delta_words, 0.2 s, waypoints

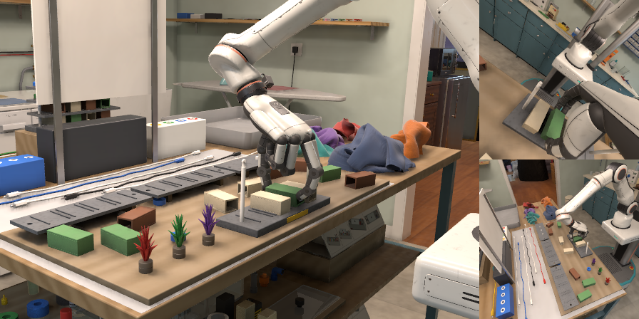R 106 315 1114, -1 100 1, 80 1 -60, 69, tips 21 20 177, 33 111 178, 9 111 178, -14 57 86, -30 57 77. Base. Camera 1233, 1 23 97, 100 -3 0

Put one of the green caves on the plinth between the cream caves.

R up 5 close 15t501520497i499490499m499491498r500501497l500501498 B500500500
